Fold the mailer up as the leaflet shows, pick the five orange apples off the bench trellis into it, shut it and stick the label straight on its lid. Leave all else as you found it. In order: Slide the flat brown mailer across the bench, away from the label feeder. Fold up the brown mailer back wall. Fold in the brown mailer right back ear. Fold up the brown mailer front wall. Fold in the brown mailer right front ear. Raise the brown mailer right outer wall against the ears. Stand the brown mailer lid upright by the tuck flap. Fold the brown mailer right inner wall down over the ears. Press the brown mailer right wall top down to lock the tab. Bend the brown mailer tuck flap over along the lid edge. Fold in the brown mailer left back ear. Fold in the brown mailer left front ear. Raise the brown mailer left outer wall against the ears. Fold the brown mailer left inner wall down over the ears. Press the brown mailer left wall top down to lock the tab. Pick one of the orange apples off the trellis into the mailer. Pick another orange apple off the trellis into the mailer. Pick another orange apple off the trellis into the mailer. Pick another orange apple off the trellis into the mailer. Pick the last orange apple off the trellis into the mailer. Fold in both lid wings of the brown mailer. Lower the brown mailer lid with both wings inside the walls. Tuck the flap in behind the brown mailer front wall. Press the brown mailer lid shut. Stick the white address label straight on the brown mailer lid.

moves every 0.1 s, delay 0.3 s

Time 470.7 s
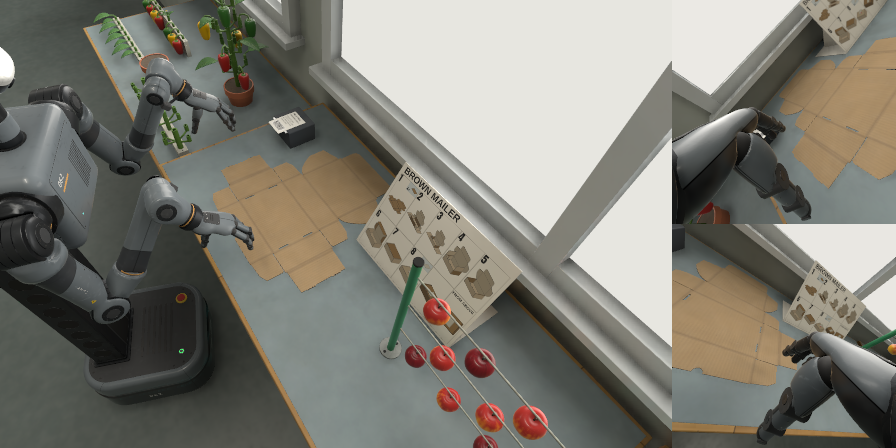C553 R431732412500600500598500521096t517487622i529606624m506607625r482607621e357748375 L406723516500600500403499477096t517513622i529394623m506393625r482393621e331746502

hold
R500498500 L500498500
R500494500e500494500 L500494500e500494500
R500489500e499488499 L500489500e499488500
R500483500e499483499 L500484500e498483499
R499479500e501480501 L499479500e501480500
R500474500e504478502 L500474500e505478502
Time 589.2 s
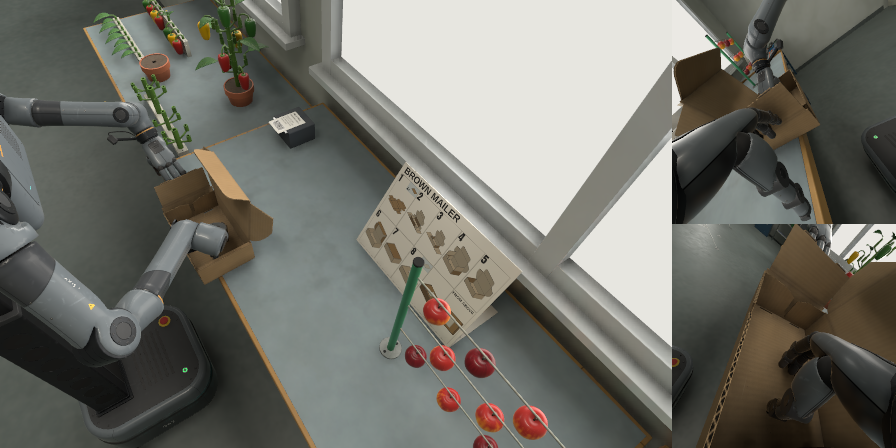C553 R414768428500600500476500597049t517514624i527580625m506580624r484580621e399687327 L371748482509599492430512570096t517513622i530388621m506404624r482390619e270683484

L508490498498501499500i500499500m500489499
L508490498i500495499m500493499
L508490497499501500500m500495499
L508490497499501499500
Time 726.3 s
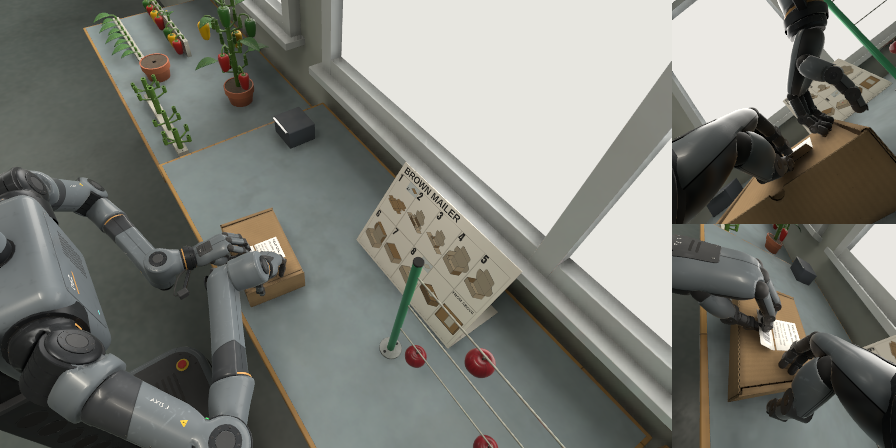C553 R458748390498600491521510597049t516514624i526579624m506580625r485579621e457693281 L442747412564571530436570469000t517460623i524448623m506447623r487449620e326730447

Rm500501500 L506498503494499513500t500502500i500497500m500497500r500497500
Rm500501500 L507498504494500513500t500503500i500497500m500497500r500496500
Rm500499500 L507500504494500514500t499510500i501491500m500490500r499488501
Rm500499500 L507501504494500514500t499518500i501485501m500485501r499489500e518496503
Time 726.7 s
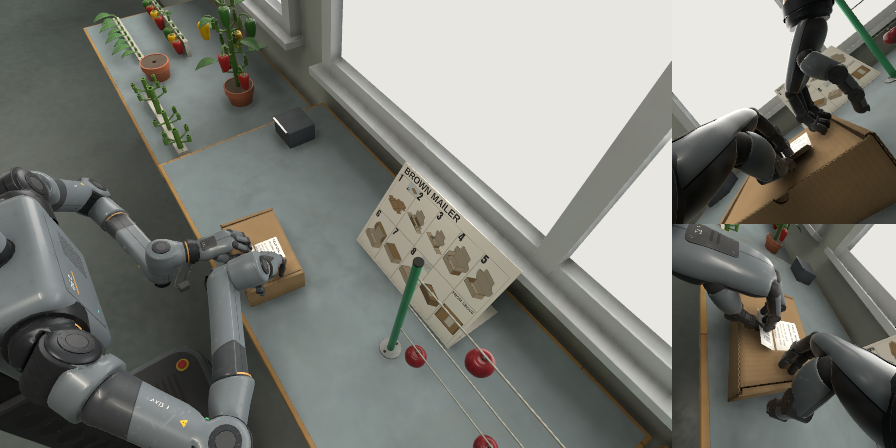C553 R458748390498600491521510597049t516514624i526579624m506580625r485579621e457693281 L442747412550583524425555463000t518462623i524446624m506446623r487447620e330730447

L507501504494500513500t499524499i502482501m500484501r499485500
L507500504494500513500t499522499m500487501r499489500
L505501503494500514500t498519499i501493500r499490501
Rm500500501 L505502503494500513500t498515499
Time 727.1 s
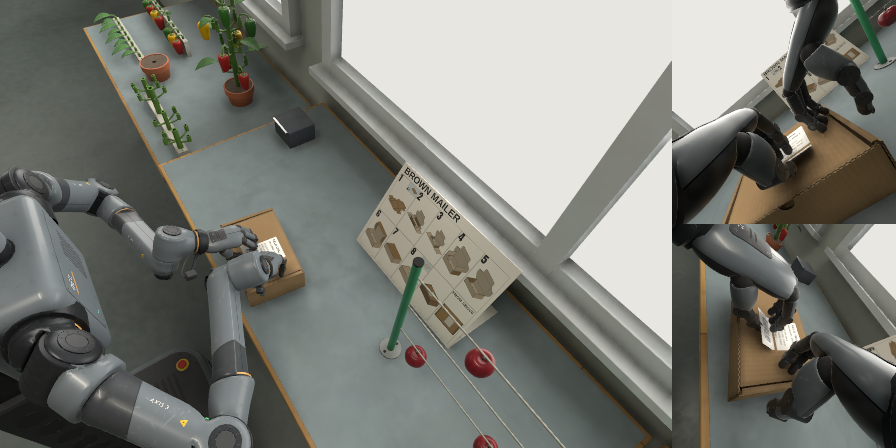C553 R458748390498600491521510597049t516514624i526579624m506580624r485579621e457693281 L444747413532594515416535459022t518473623i525435624m506434624r486436620e337729448

Ri500501501 L505502503494500513500t497511500
L505502502494500513500t498506500
L505502502494500513500t499495501
Ri500501500 L505502502494500513500t501496502i500502500m500501500
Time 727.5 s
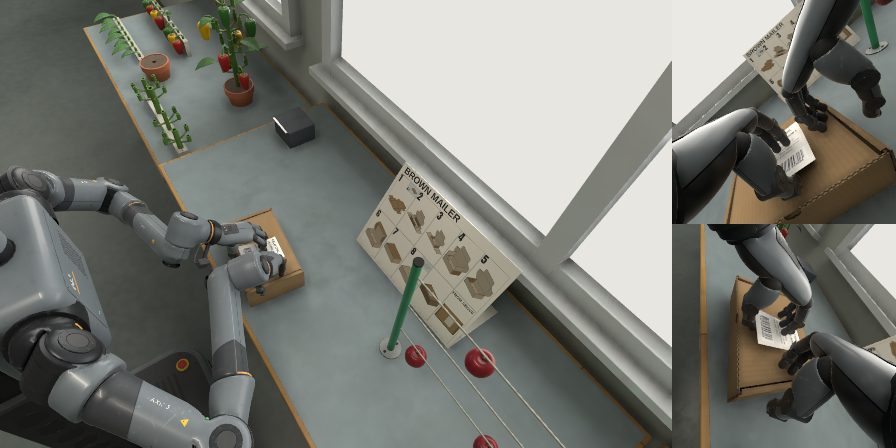C553 R458748390498600491521510597048t516514624i526578624m506579624r485579621e457693281 L446748414512599506411513457050t517490622i526425625m506424625r485425621e345728447

L503503501495500511500t502479500i499511498m500505499
L502504498497500508500t503465494i499518496m500509498
L501505495498500506500t503463491i498519495m500509497
L501503495498500505500t502478493i499507498m500504499
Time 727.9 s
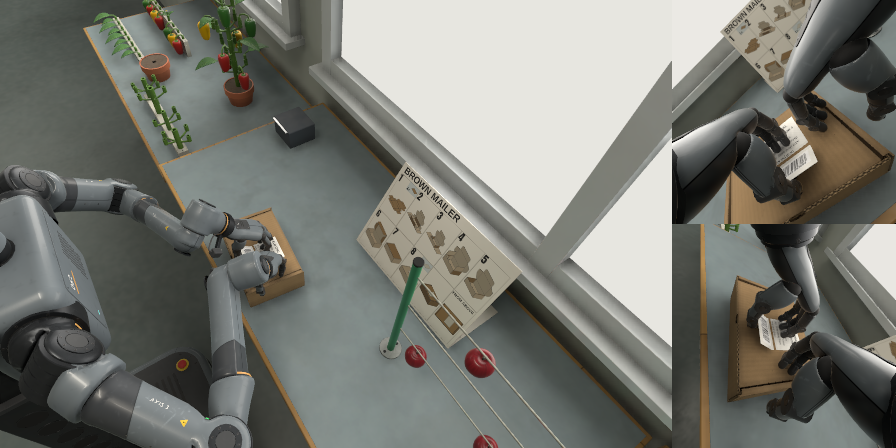C553 R458748390498600491521510597049t516514624i526579625m506579625r485579621e457693281 L448748415493600496410492457048t516490623i526426624m506425624r485424621e353727446

L497502493498500504500t500498500i500496502m500498501r500499500
Ri500502500 L491502492t500509504i500502502m500507501r502518500
L487502491t500513505i500503502r502519500e492503502
L485502491t500512504m500508501e490503502
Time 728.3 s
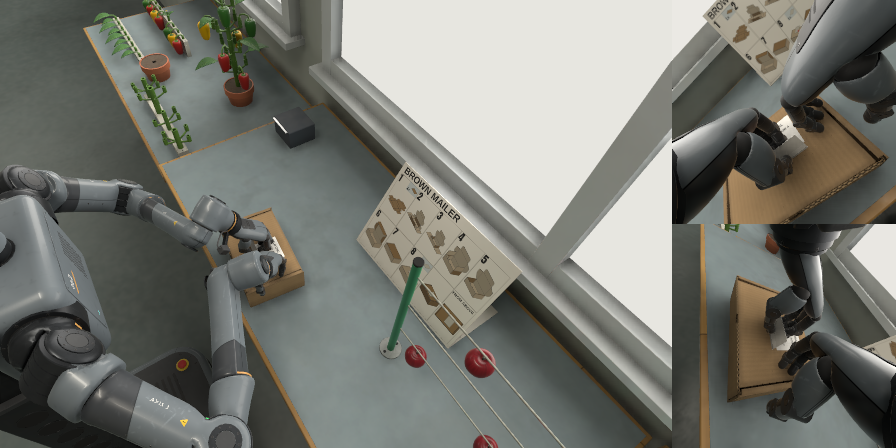C553 R458748390498600491521510597048t516514624i526578625m506579625r485579621e457693281 L447748413485599493411484457003t518457617i525442621m506434622r485424621e356727444

R501502499499500500500 L483502491m500504501r501509499e489504501
Ri500502500m500502501 L483502492t499507501i500501500
L483503492
Rm500503500 L483503492t498506500i500501500m500499500
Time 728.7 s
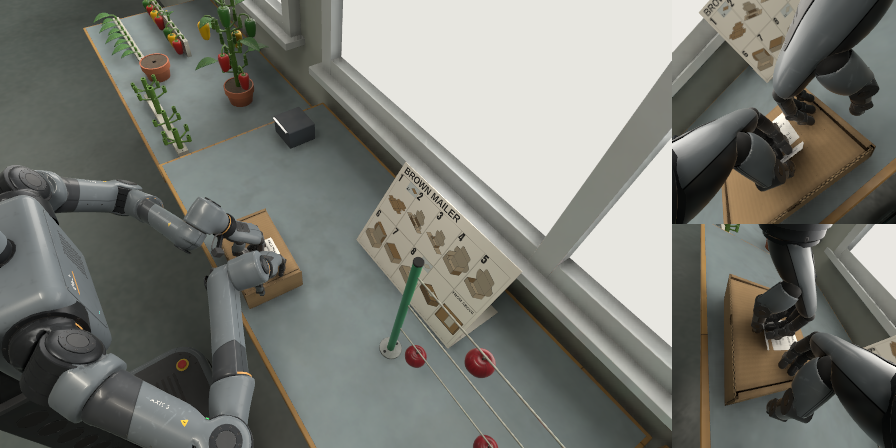C553 R458748390498600491521510597048t516514624i526579625m506578625r485579621e457693281 L442748410485599493411483457011t518468622i525441624m506440624r486442621e353728445

L489500494t498506500m500499500
Rm500503500 L499495500t498506501i500501500
L512494506t499503501
L524496511t499506501i501490501m500488501r499489501
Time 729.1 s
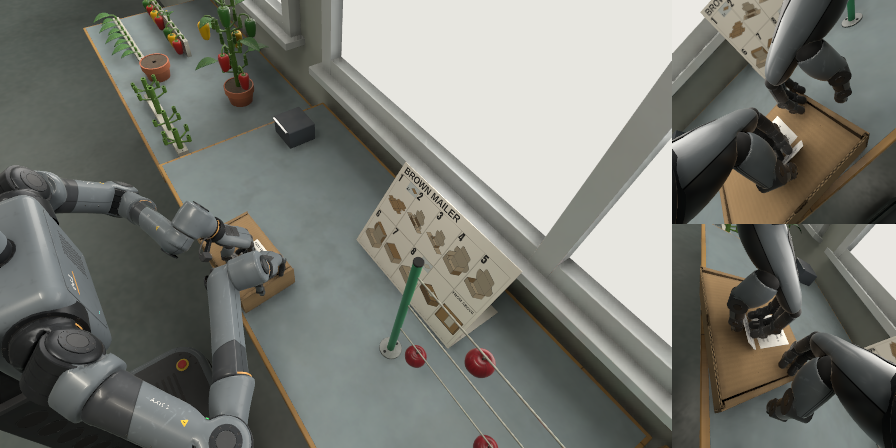C553 R457748391498600491520509597049t516514624i526579625m506579625r485579621e457693281 L436748407485599493411483457016t518472623i525438625m506441624r487446620e350729445

R501503499 L525502511t499500500i501490500m500490500r499489500
L519508509t500504500i501486500m500486500r499485500
L514508507t500504500i501491500m500491500r499490500
L513505507i501490501r499489500
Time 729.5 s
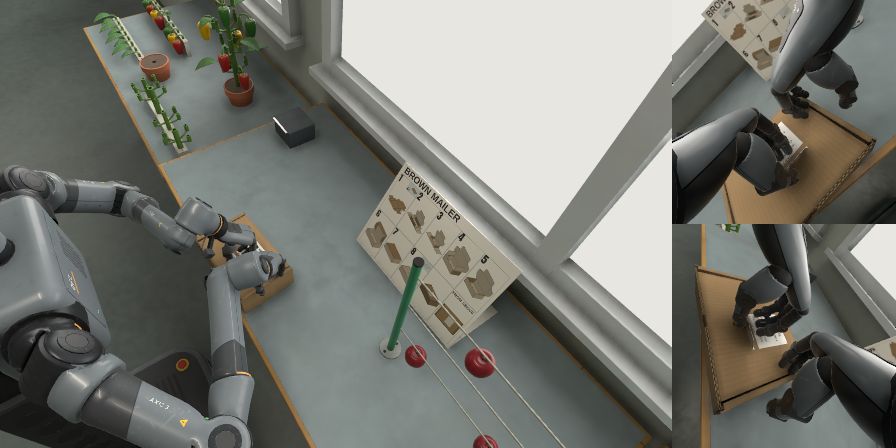C553 R457748390498600491521509597049t516514624i527580625m506580624r485579621e457693281 L442746410484598493411482457027t517478624i525436625m506435625r486441621e355727444

Rm500500501 L515505508i501490501m500493501
Ri500499500 L516505508i501489501m500493501
Rm500499501 L516506509i501488502m500493502
Ri500499500 L516506509i501488502m500494502
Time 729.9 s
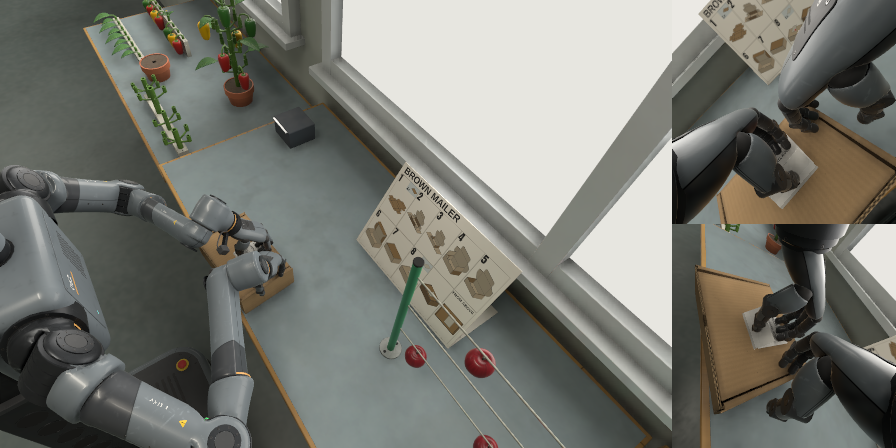C553 R457748390498600491521509597050t516514624i527580625m506581624r485579621e457693281 L448747412484598492411483458036t517482624i526431623m506428624r485427621e358726444

Ri500499500 L516506509i501488502m500494502
Rm500498500 L517507509i501487502
L513507508t500499500i501487501
L507507505i501484501m500501500
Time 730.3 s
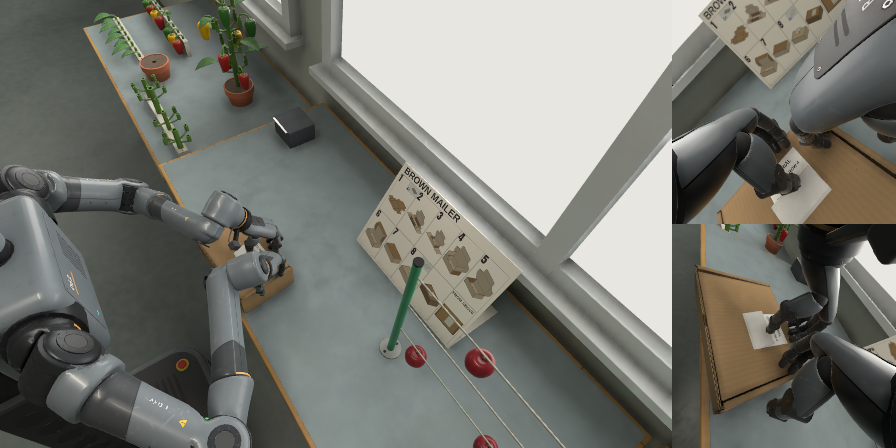C553 R457748390499600491521509597050t516514624i527580625m506581625r485579621e457694281 L455747415485599492411483458041t517484624i526428624m506425624r485424621e363724444

Li500501499m500503499
Li499507499
Li499508500
Ri500501500 Li500505500m500501500
